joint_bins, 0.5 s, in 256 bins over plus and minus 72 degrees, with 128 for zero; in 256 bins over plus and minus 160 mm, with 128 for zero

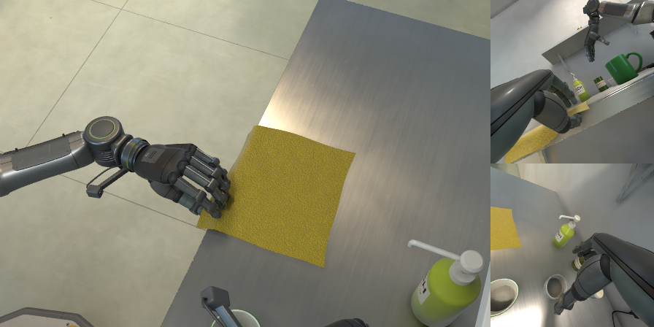R joints 35 23 119 22 -113 20, 645 -296 219, 0 0 -100, 100 0 0, 114, tips 18 -13 147, 25 124 148, 5 125 149, -15 125 145, -33 123 122. L joints 6 1 84 100 -52 -92, 606 54 8, 49 -71 -50, -35 36 -86, 25, tips 18 -33 148, 25 -76 149, 5 -78 149, -14 -76 145, -33 -78 130. Torso joints 860. Camera 526 -393 965, 16 47 -87, 93 -38 -3

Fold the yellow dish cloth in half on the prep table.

128 128 128 128 128 128 255 128 128 128 128 128 128 128 128 128 128 128 128 128 128 128 128 128 129 127 128 129 25 128 123 128 128 133 128 128 133 128 128 133 128 129 133 128 128
